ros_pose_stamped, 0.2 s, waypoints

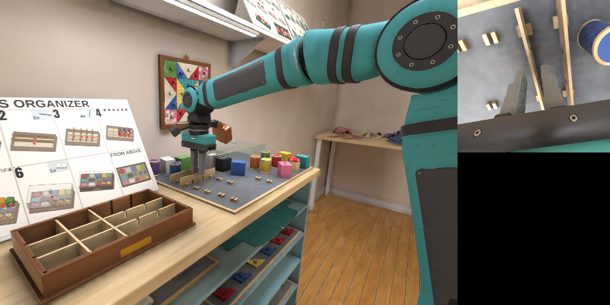R 667 -344 900, 0 0 -100, 93 -36 0, 20. Camera 365 355 1136, 27 -94 -22, -96 -28 4
pose: {position: {x: 0.6667, y: -0.3444, z: 0.8995}, orientation: {x: -0.825, y: -0.565, z: -0.001, w: 0.002}}
gripper: {position: 0.0202}

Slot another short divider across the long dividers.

pose: {position: {x: 0.6667, y: -0.3447, z: 0.8840}, orientation: {x: -0.825, y: -0.565, z: -0.001, w: 0.001}}
